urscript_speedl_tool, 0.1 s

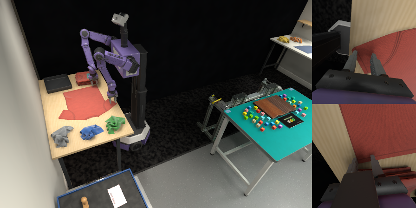R -565 1383 1874, 0 100 0, -89 0 -45, 40. L -324 1384 1605, 0 100 0, -89 0 -45, 40. Base. Camera 2219, 5 65 76, 100 -8 0

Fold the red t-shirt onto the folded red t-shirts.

speedl(in_tool([0.000, 0.001, 0.040, 0.00, 0.00, 0.00]), a=5) # right
rq_move(147) # right
speedl(in_tool([0.000, 0.000, 0.040, 0.00, 0.00, 0.00]), a=5) # left
rq_move(145) # left
set_base([0.000, 0.000, 0.00])
